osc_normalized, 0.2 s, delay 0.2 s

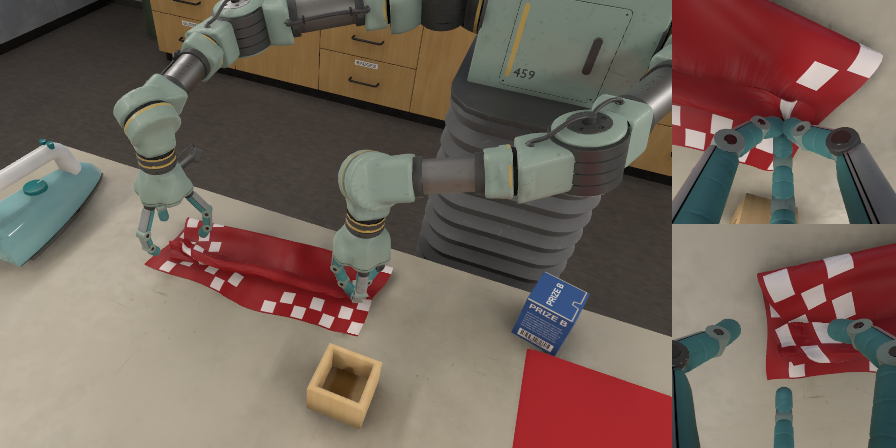R 477 -553 43, 0 0 -100, 56 83 0, 85, tips 0 -50 147, 44 25 146, -44 25 146. L 456 -206 27, 0 -1 -100, -83 56 -1, 0, tips 0 7 146, 7 -4 148, -7 -6 148. Camera 1005 -60 699, -69 -24 -68, -37 93 5

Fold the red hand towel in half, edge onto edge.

[-0.001, -0.005, 0.022, -0.007, 0.008, 0.149, -0.20, 0.000, 0.000, 0.000, 0.000, 0.000, 0.000, 0.000, 0.000, 0.000, 0.000, 0.000, 0.000, 0.000, 0.000, 0.000, 0.42, 0.000, 0.000, 0.000, 0.000, 0.000, 0.000, 0.000, 0.000, 0.000]
